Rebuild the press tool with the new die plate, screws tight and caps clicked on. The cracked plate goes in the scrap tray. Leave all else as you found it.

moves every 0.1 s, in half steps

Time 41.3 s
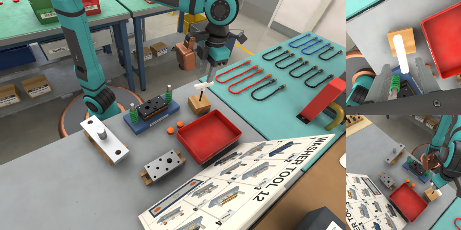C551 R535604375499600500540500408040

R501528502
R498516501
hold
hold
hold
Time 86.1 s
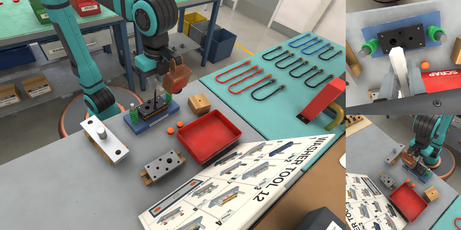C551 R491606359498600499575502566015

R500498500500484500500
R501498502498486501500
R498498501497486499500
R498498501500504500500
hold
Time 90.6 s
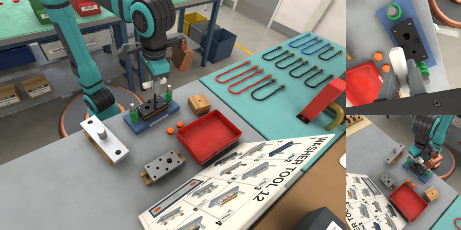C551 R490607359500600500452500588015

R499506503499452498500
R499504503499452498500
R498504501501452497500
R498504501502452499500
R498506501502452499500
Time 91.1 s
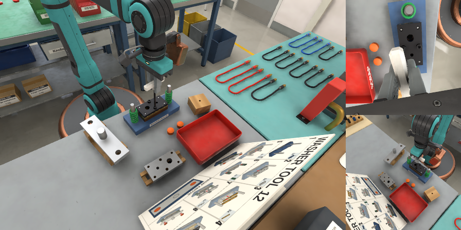C551 R490607359501600500425500566015

R498506504499450498500
R499504503500450500500
R498504501502452499500
R498504501502452499500
R498506501502452499500
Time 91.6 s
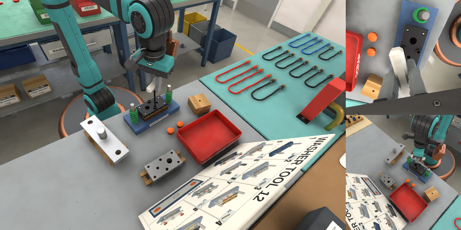C551 R490607359501600501407500537015

R498506504499452498500
R499504503500452500500
R499504503500452500500
R498504501502452499500
R498506501502452499500
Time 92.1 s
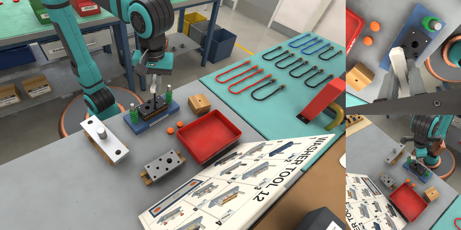C551 R490607359501600501400501503015

R498500501502462499500
R499494503500480500500
R499494503500498500500
R499494503500508500500
R499492503500508500500
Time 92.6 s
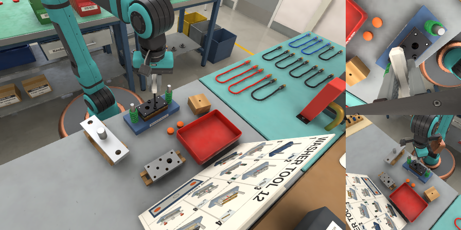C551 R490606359501600502400501494015

R498490504500506500500
R497490502
R497490502
hold
R500494500
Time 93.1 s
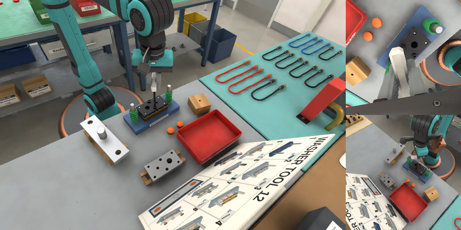C551 R490605359501600502400501496015

hold
hold
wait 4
R499498503498500501500
R499498503498506501500
R499498503498536501500
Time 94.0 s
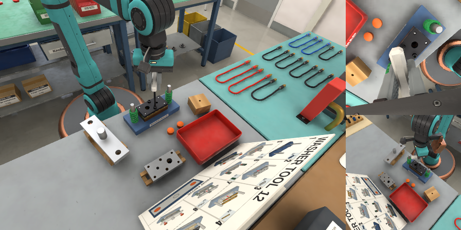C551 R490605359500600501400500497015

R498498504497570499500
R497498502499598498500
R498496501499608498500
R499496498502610499500
R501496502500610500500
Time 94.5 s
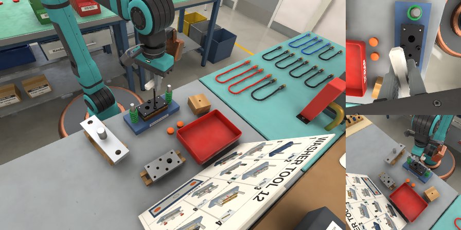C551 R490605359501600500417500556015

R501498502500610500500
R498498504499610498500
R497498502499610498500
R497498502499610498500
R498496501500610500500
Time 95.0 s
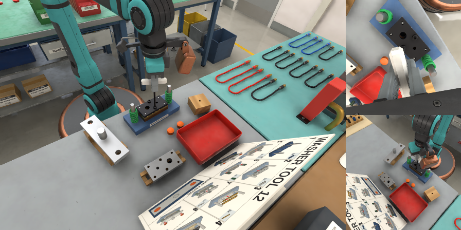C551 R490605360501600500490500599015

R500498500500610500500
R498498501500610500500
R497498502499610498500
R497498502499610498500
R497496502499610498500
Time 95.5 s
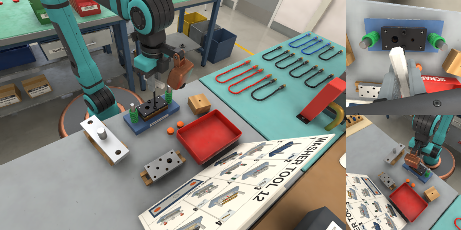C551 R490605359501600499564500577015

R499498503500610500500
R499498503500612500500
R499498503500612500500
R498496501500606500500
R498496501500574500500
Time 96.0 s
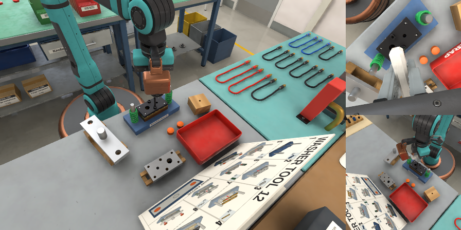C551 R490605359500600499600500508015

R500496500501540502500
R500498500
hold
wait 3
R498500501
R499502503
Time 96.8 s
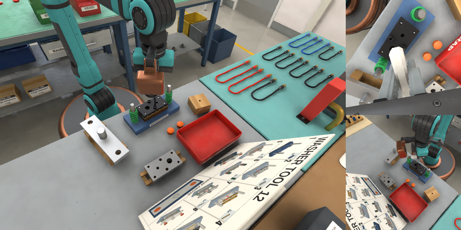C551 R490605359499600499600501498015

R499504503
R499504503
R498504501
R498504501
hold
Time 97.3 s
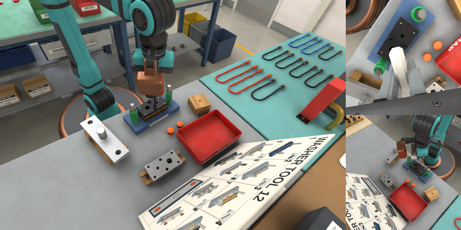C551 R490606359500600499600500498015

R498502501
R498498501
R498498501
R498500501
R498498501
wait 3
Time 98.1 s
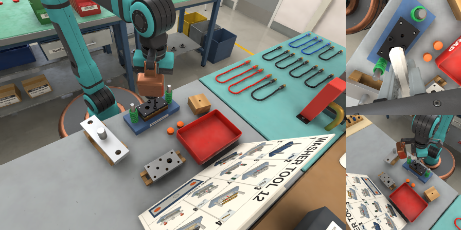C551 R490606359500600499600500498015

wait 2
R498500501
hold
R498502501
R498502501500496500500
R498504501500490500500
R498502501500484500500
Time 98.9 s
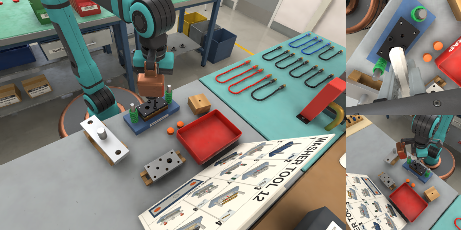C551 R490607359500600499600500500015

R499502503498480501500
R498498501500504500500
hold
hold
hold
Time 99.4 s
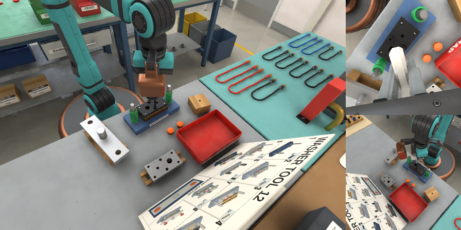C551 R490607359500600500600500501015

hold
hold
R498500501
R498502501
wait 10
R498504501
hold
hold
R498506501500488500500
R498506501500466500500
R498504501500444500500
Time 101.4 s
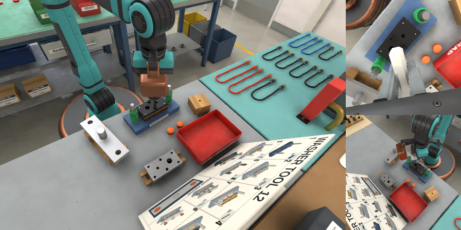C551 R490607359500600500599500510015

R499504503498432501500
R499506503498428501500
R498506501500426500500
R498506501500426500500
R498504501500426500500
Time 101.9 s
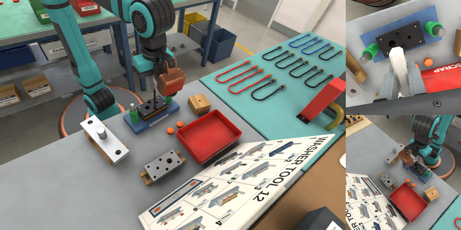C551 R490607359500600500581500558015

R498504501500428500500
R498506501500428500500
R498506501500428500500
R498506501500426500500
R498504501500426500500
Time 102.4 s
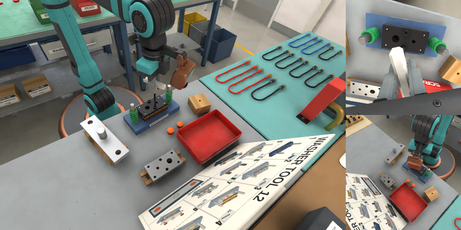C551 R490607359501600499547500588015

R498504501500426500500
R498506501500428500500
R498506501500426500500
R499506503500426500500
R499504503500426500500
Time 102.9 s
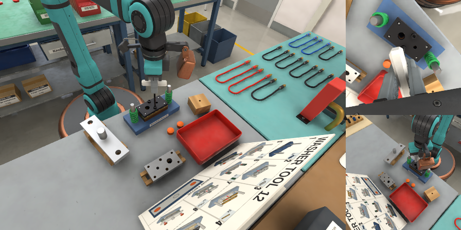C551 R490607359501600500496500600015

R499504503500428500500
R499506503500428500500
R499506503500428500500
R498506501500426500500
R497504499502426499500
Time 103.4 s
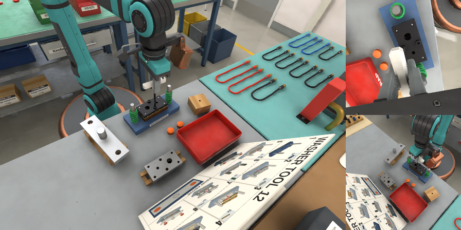C551 R490607360501600500442500582015

R497504499502426499500
R498506501500426500500
R499506503498426501500
R499504503498426501500
R498504501500428500500
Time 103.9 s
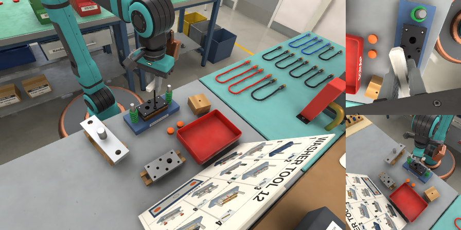C551 R490607359500600500409500541015

R498506501500428500500
R498506501500428500500
R498506501500426500500
R498504501500426500500
R499500503500440500500
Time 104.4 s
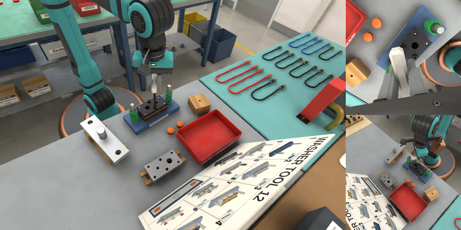C551 R490606359501600501400501491015

R500496504498468501500
R500494504498492501500
R499494503500506500500
R498494501502508499500
R498492501
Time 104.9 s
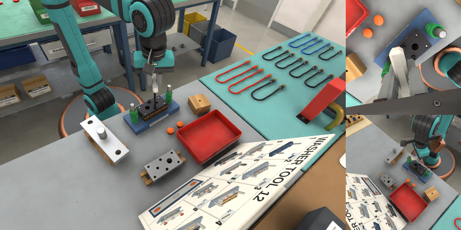C551 R490606359500600501401500485015

R498490501
R498488501
R498486501
hold
hold
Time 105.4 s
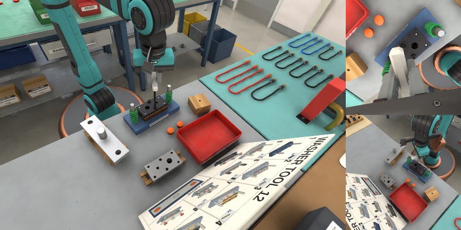C551 R490605359500600501401500486015

hold
R499498503500506500500
R498496504500512500500
R497492506498520501500
R493490508498526501500
R493490511498534501500
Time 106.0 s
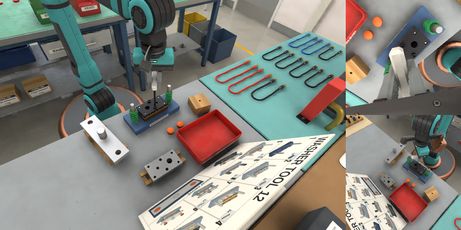C551 R490604360500600501400500495015

R490490510500538500500
R491492512500542500500
R487494514499542498500
R487498514499542498500
R487498514499542498500
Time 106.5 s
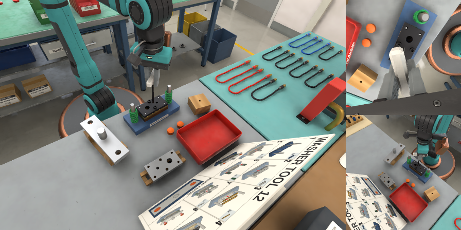C551 R488603362500600500403500524015

R491498512500542500500
R491496512500542500500
R491498512500542500500
R489498513500544500500
R489498513500544500500
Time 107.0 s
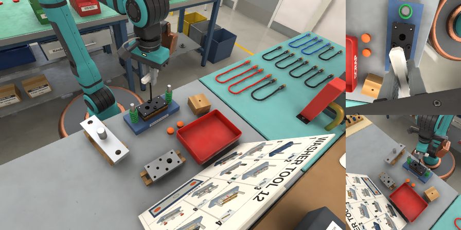C551 R486603365500600500415500552015

R491500512500542500500
R492502509500538500500
R492506509500534500500
R493506508500528500500
R495506507500520500500
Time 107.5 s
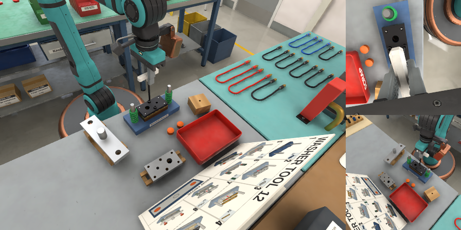C551 R485604367500600500432500574015

R496502505500512500500
hold
R498498501
hold
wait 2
R498500501
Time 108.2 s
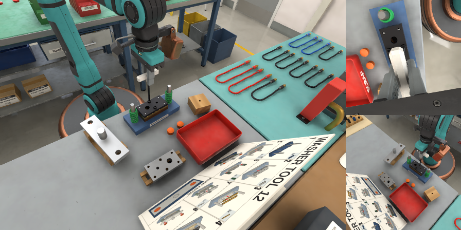C551 R484605367500600500436500577015

R498502501
R498504501
hold
R498502501
R498502501
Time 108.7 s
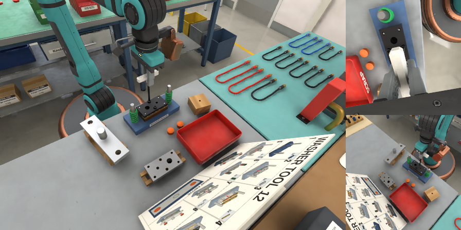C551 R484606367500600500436500577015

R498502501
R498504501
hold
R498506501
R498498501
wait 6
R498502501
R498504501
R498506501500498500500
R498506501500496500500
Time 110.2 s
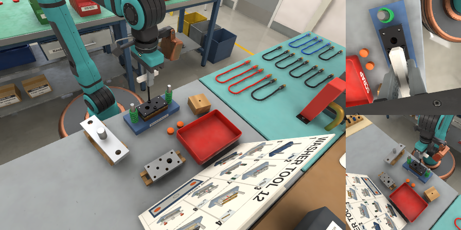C551 R484606367500600500436500577015

R498506501500494500500
R498506501500494500500
R498504501500494500500
R498504501500494500500
R498506501500494500500
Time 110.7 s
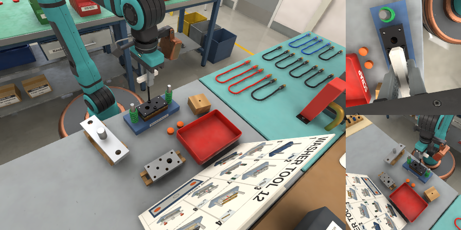C551 R484606367500600501433500574015

R499506503498494501500
hold
hold
R498504501
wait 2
R498504501500498500500
